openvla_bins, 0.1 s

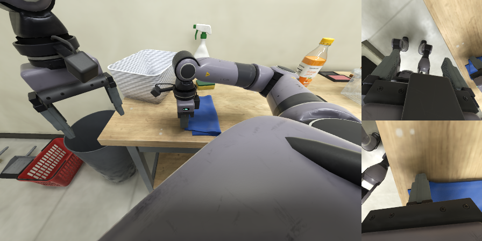R 12 13 466, 0 72 69, -8 -69 72, 0. L -188 -4 280, 0 73 68, 73 -47 50, 94. Camera 351, 0 -73 -68

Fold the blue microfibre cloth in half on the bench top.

128 130 130 128 128 128 7 128 128 128 128 128 128 255
